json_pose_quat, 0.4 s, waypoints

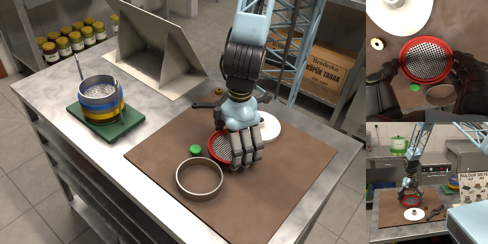R 746 175 47, 1 1 -100, 58 82 1, 129, tips 0 -79 176, 30 68 178, 0 74 178, -30 67 178. Base. Camera 1326 393 718, -60 -40 -69, -55 84 -1
{"arm": {"position": [0.746, 0.175, 0.047], "rotation": [0.003, 0.302, 0.953, 0.005], "gripper": 0.129, "thumb": [0.000, -0.079, 0.176], "index": [0.030, 0.068, 0.178], "middle": [0.000, 0.074, 0.178], "ring": [-0.030, 0.067, 0.178]}, "base": [0.000, 0.000, 0.000]}

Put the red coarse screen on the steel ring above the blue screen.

{"arm": {"position": [0.749, 0.163, 0.126], "rotation": [0.002, 0.307, 0.952, 0.002], "gripper": 0.114, "thumb": [0.000, -0.061, 0.178], "index": [0.030, 0.057, 0.179], "middle": [0.000, 0.065, 0.179], "ring": [-0.030, 0.057, 0.179]}}
